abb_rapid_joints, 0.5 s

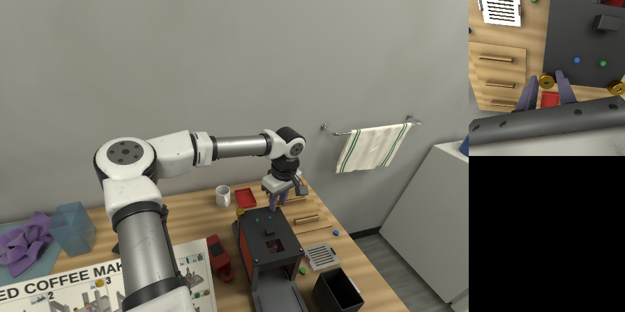R joints -21 108 95 104 74 81 -102, 663 -256 186, 1 0 -100, -36 93 0, 31. Torso joints 669. Base. Camera 256 -21 678, 80 -19 -57, -23 -97 0
MoveAbsJ [-21.1,107.6,94.9,104.3,74.3,81.4,-102.1], vmax, fine, tool0;
g_MoveTo 30.6;
Set_torso [668.7];
Set_base [0.0,0.0,0.0];

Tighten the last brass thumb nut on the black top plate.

MoveAbsJ [-21.0,107.5,94.9,104.2,74.2,81.5,-102.2], vmax, fine, tool0;
g_MoveTo 0.0;
Set_base [0.1,0.0,0.0];
